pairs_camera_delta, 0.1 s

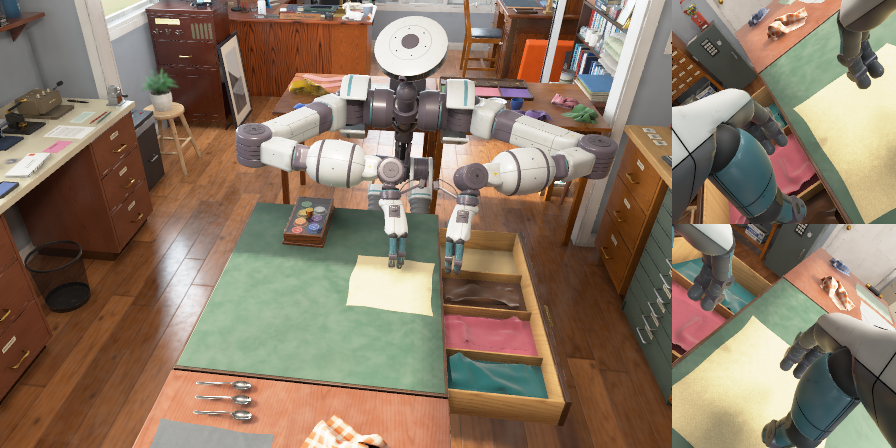R 183 92 1619, -1 84 54, -3 54 -84, 72, tips 21 12 153, 30 104 155, 6 104 155. L 353 107 1597, 0 84 54, 24 -52 82, 72, tips 21 -12 153, 30 -104 154, 6 -104 155. Base. Camera 1849, 0 -84 -55

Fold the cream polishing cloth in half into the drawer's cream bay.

R: position x=-39 y=+3 z=-3 rotation rx=+0.3 ry=+0.1 rz=-0.1 grip=+1 thumb thumb_x=+0 thumb_y=+0 thumb_z=+0 index index_x=+0 index_y=-1 index_z=+0 middle middle_x=+0 middle_y=-1 middle_z=+0 | L: position x=-38 y=+3 z=-6 rotation rx=-0.2 ry=+0.0 rz=+0.1 grip=+1 thumb thumb_x=+0 thumb_y=+0 thumb_z=+0 index index_x=+0 index_y=+0 index_z=+0 middle middle_x=+0 middle_y=+0 middle_z=+0 | base forward=+0 left=+0 turn_left=+0.0
